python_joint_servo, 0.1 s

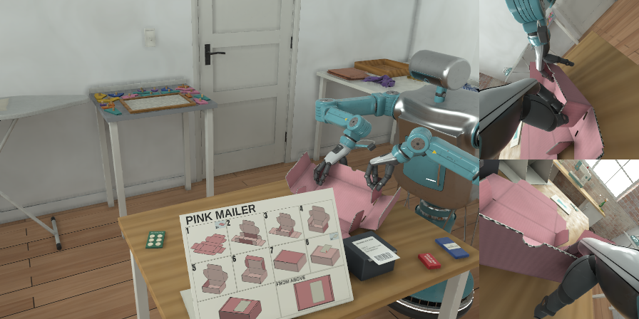R joints 103 25 -84 105 52 -94 87, 585 -75 73, -2 1 -100, 98 -18 -2, 96, tips 15 -12 123, 21 104 125, 4 106 125. L joints 94 41 -62 103 87 -73 -19, 569 118 127, 16 4 -99, -26 96 0, 0, tips 15 -40 124, 21 -51 126, 4 -53 124. Torso joints 148. Base. Camera 1643 997 801, -47 -78 -41, -86 51 1
right.servo_j([1.797, 0.433, -1.470, 1.835, 0.910, -1.641, 1.524])
right.gripper.move(0.096)
right.move_thumb(0.015, -0.012, 0.123)
right.move_index(0.021, 0.104, 0.125)
right.move_middle(0.004, 0.106, 0.125)
left.servo_j([1.647, 0.723, -1.088, 1.797, 1.524, -1.269, -0.340])
left.gripper.move(0.000)
left.move_thumb(0.015, -0.040, 0.124)
left.move_index(0.021, -0.051, 0.126)
left.move_middle(0.004, -0.053, 0.124)
torso.move(0.148)
base.move(0.000, 0.000, 0.000)

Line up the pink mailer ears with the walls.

right.servo_j([1.806, 0.432, -1.462, 1.835, 0.921, -1.651, 1.519])
right.gripper.move(0.091)
right.move_thumb(0.015, -0.001, 0.125)
right.move_index(0.021, 0.099, 0.126)
right.move_middle(0.004, 0.101, 0.125)
left.servo_j([1.642, 0.729, -1.090, 1.819, 1.507, -1.260, -0.329])
left.move_thumb(0.018, -0.066, 0.112)
left.move_index(0.019, -0.032, 0.117)
left.move_middle(0.005, -0.046, 0.120)
